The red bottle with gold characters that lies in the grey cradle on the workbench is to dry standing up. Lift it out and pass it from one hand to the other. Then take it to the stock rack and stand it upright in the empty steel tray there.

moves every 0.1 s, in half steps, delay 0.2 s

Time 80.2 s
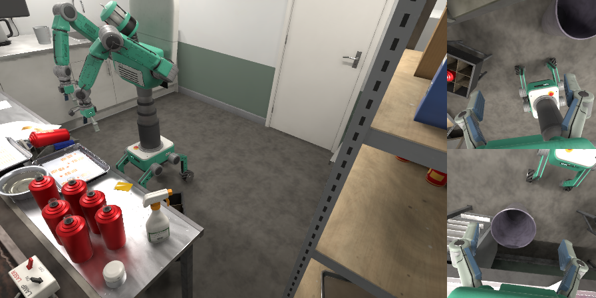C535 R261701647500600500577500436116e272569680 L317705583501600500423500564116e367581592

hold
hold
hold
hold
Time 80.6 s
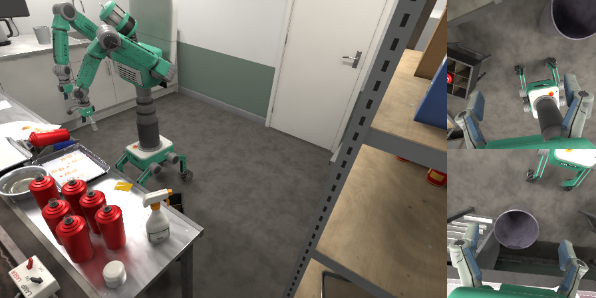C535 R260700649500600500576500435116e270569684 L315705584500600500424500565116e363581594

L500496502
L502486500
L504472496498498502500
L507450493493498505500
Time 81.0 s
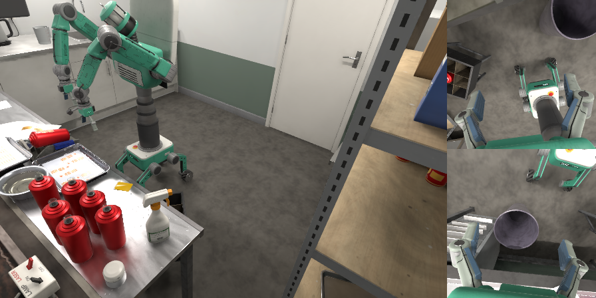C535 R260701649500600500576500435116e270569684 L315705584500600500424500565116e363581595

L507432489491498507500
L508418485491498507500
L506412479491496507500
L501416470491496507500
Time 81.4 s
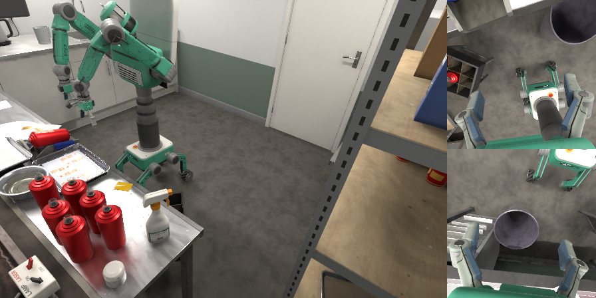C535 R260701649500600500576500435116e270569684 L316694582497600495423500564116e367574598

L492428459491496507500
L479446444491496505500
L467460430491496505500
L460472422491498505500e493524465
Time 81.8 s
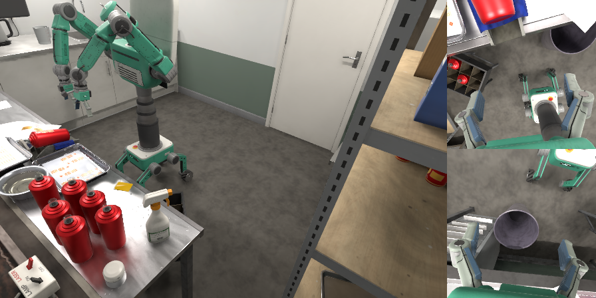C535 R260700649500600500576500435116e270569684 L315678575491599489421500561116e376565602

L458476417493498505500
L456478415493498507500
L456478417491498507500
L461480428491498505500
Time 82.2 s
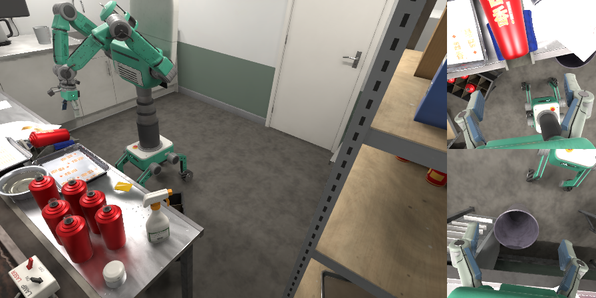C535 R260701649500600500576500435116e270569684 L306672558488598484420500560116e376568596

L466482438493498505500
L476486453
L487490471496500504500
L495494487
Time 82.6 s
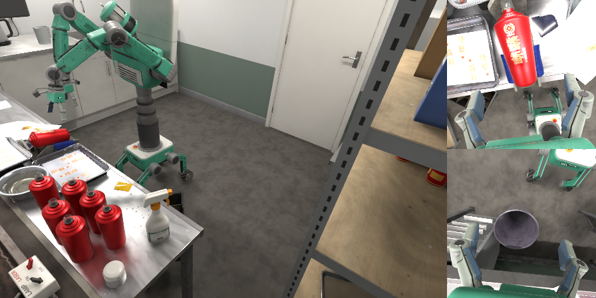C535 R260701649500600500576500435116e270569684 L297668543485597479419500559116e373575590

L498496498
hold
hold
hold
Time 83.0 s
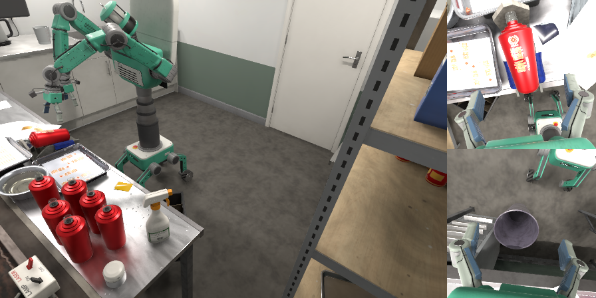C535 R260700649500600500576500435116e270569684 L296668540484596478419500559116e372577589

hold
L504496502
L504494502
L504494502
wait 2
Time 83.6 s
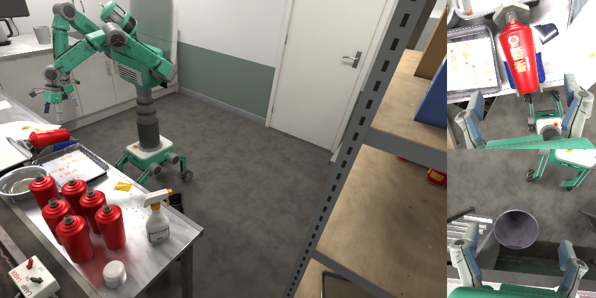C535 R260701649500600500576500435116e270569684 L296668540484596478419500559116e372577589

hold
L500512498500498500500
L497532494
L491556489500498500500
L487570487500498500500
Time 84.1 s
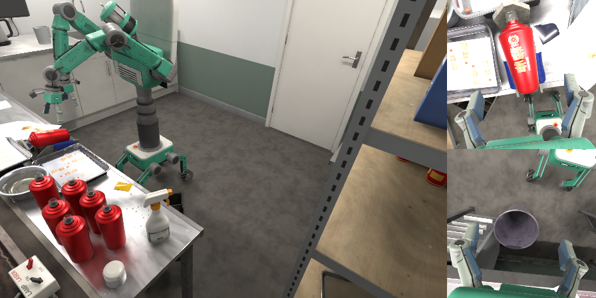C535 R260700649500600500576500435116e270569684 L296670540484596478419500558116e371577589

L489574487
L489566485500498500500
L493556487
L495546491
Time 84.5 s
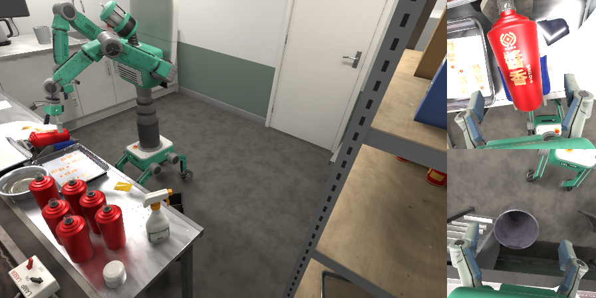C535 R260701649500600500576500435116e270569684 L293685537485596478418500557116e365587586

L497532494
L498520496
L500508498
L502500500
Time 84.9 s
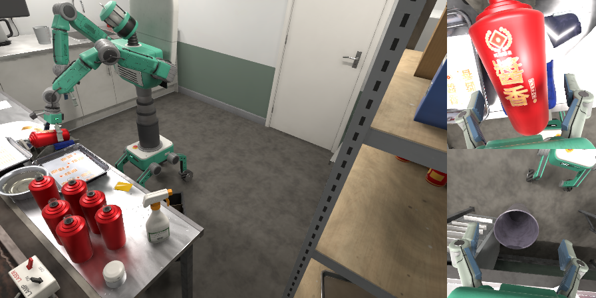C535 R260701649500600500576500435116e270569684 L291694535485596478418500557116e361595583

hold
L504496502500500500460
L502498500500500500460
L502498500500500502460
hold
L504496502500500500500
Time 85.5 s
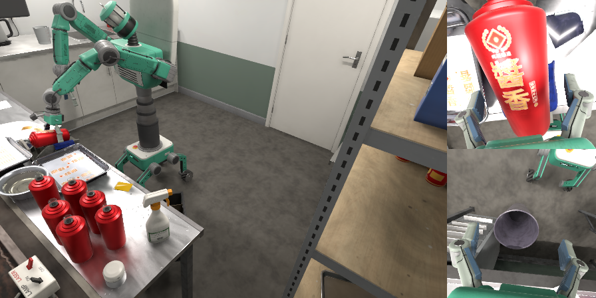C535 R260701649500600500576500435116e270569684 L291695535485596478418501557116e361596583

L502496502500500500460
L502496500500500500460
L502496498500500500460
L504496498500500500460
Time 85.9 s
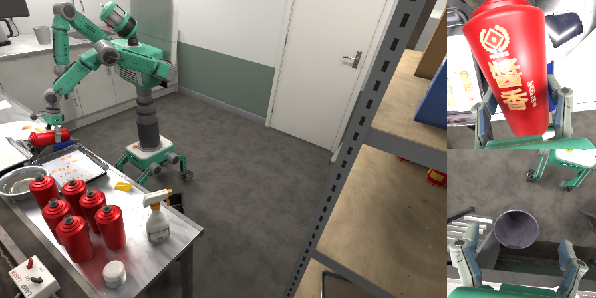C535 R260701649500600500576500435116e270569684 L291695535485596478418500557076e361596583

L504496498500500500490
L504496500500500500490
L504496500500498500490
hold
hold
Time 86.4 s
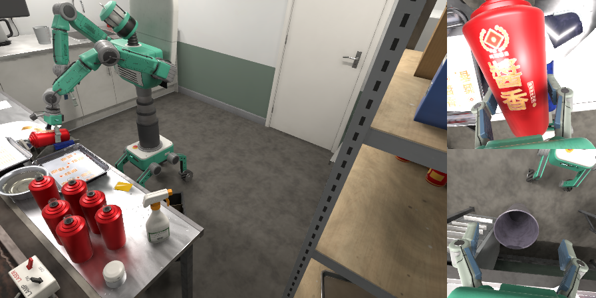C535 R260701649500600500576500435116e270569684 L291695535485596478418500557075e361596583

hold
L504496498500500500500
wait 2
R506492497500504496500 L504486500
R509484491499508492500 L508472503500500502500
R511476487499514486500 L509448509497502506500e522468500
